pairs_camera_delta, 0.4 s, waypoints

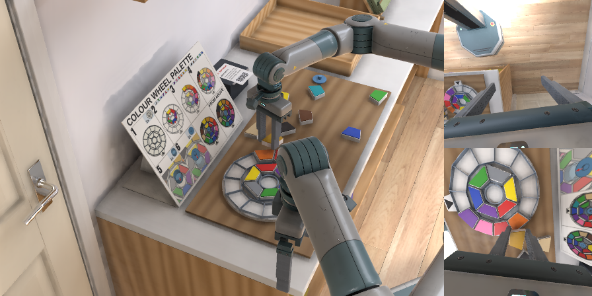R 137 -21 1810, 4 73 68, -70 -46 54, 41. L 140 210 1188, 3 73 68, -38 64 -67, 128. Base. Camera 1302, -3 -73 -68

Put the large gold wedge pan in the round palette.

R: position x=-79 y=+37 z=-33 rotation rx=+0.6 ry=+7.7 rz=+8.1 grip=-9 | L: position x=+0 y=+0 z=+0 rotation rx=+0.1 ry=+0.0 rz=+0.0 | base forward=+0 left=+0 turn_left=+0.0
